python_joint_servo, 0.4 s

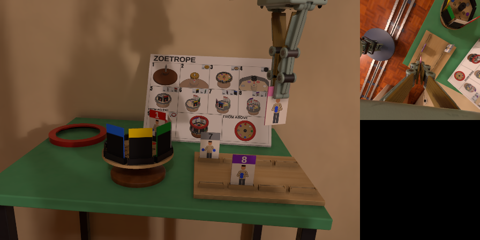R joints -24 28 123 -1 29 -86, 590 247 251, 0 -1 -100, 93 36 0, 1. Torso joints 163. Camera -74 413 377, 95 6 -30, 7 -100 3
arm.servo_j([-0.422, 0.496, 2.147, -0.025, 0.501, -1.495])
arm.gripper.move(0.001)
torso.move(0.163)

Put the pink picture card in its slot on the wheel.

arm.servo_j([-0.528, 0.532, 2.054, -0.003, 0.552, -1.728])
arm.gripper.move(0.000)
